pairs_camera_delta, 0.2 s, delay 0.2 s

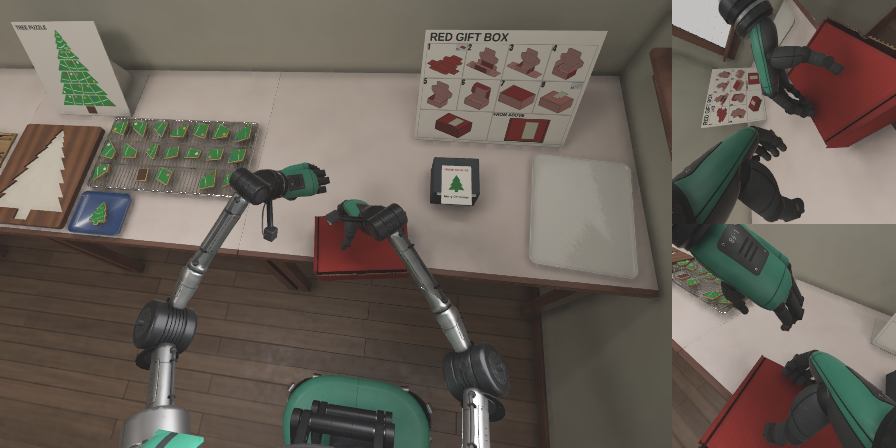R 15 18 913, -30 56 77, -10 -83 55, 70, tips 15 4 124, 21 90 125, 4 89 125, -12 89 121, -27 90 109. L -82 -84 922, -8 -2 100, -98 20 -8, 70, tips 15 -5 124, 21 -90 125, 4 -89 125, -12 -90 122, -28 -91 109. Base. Camera 1764, -12 -37 -92

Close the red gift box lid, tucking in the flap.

R: position x=+2 y=-10 z=+7 rotation rx=-0.2 ry=-0.1 rz=+0.3 grip=+1 thumb thumb_x=+0 thumb_y=+0 thumb_z=+0 index index_x=+0 index_y=+0 index_z=+0 middle middle_x=+0 middle_y=+0 middle_z=+0 ring ring_x=-2 ring_y=+9 ring_z=+0 little little_x=+0 little_y=+2 little_z=-1 | L: position x=-3 y=+0 z=+1 rotation rx=-0.3 ry=-0.7 rz=-0.3 grip=+1 thumb thumb_x=+0 thumb_y=+0 thumb_z=+0 index index_x=+0 index_y=+0 index_z=+1 middle middle_x=+0 middle_y=+0 middle_z=+0 ring ring_x=+0 ring_y=+0 ring_z=+0 little little_x=+0 little_y=+0 little_z=+0 | base forward=+0 left=+0 turn_left=+0.0
